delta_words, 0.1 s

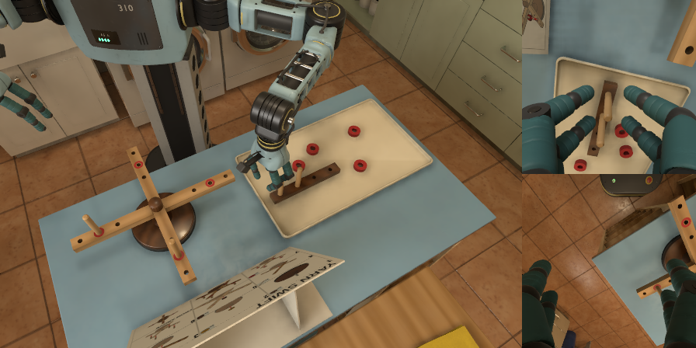R -527 582 526, 0 100 0, 100 0 -6, 112, tips 19 -66 131, 19 66 131, -19 66 131, -19 -66 131. L 24 735 479, 0 100 -1, -67 0 74, 28, tips 19 22 131, 19 -22 131, -19 -22 131, -19 22 131. Base. Camera 1689, 0 83 55, 100 -1 0

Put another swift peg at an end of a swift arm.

R right 0 tipaway 0 L right 49 down 7 away 33 tipaway 0 close 1i500501500m500501500r500500500 B500500500
